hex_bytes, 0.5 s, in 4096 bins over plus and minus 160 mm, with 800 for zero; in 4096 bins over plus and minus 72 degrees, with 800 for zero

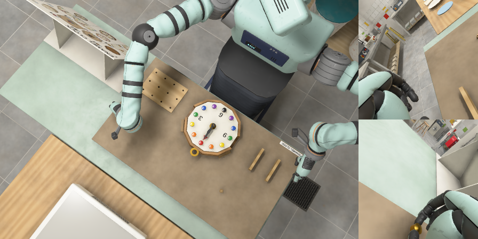R -227 1263 339, 0 100 0, -61 0 79, 3, tips 15 27 90, 16 49 92, 5 37 57. L 425 1147 105, 0 100 0, 27 0 96, 16, tips 14 -20 91, 14 -59 91, 5 -37 62. Base. Camera 1289, 1 97 24, 100 -1 0

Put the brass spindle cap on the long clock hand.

4064027197FB7FB623FFF8008008008008008008008017ED800800800800800800CCA800800800800800800800800800800800800
